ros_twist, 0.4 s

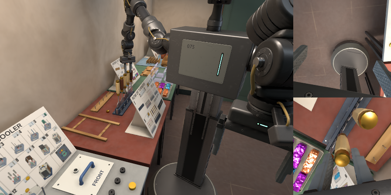R -109 -635 269, 0 1 -100, 89 -46 0, 31. L 581 252 465, 0 0 -100, 0 -100 0, 110. Camera 917 219 747, -74 -48 -47, -56 83 3

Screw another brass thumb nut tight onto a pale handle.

right_twist: {linear: {x: 0.000, y: 0.001, z: -0.001}, angular: {x: 0.00, y: 0.00, z: 2.11}}
right_gripper: {position: 0.031}
left_twist: {linear: {x: 0.000, y: 0.000, z: 0.000}, angular: {x: 0.00, y: 0.00, z: 0.00}}
left_gripper: {position: 0.110}
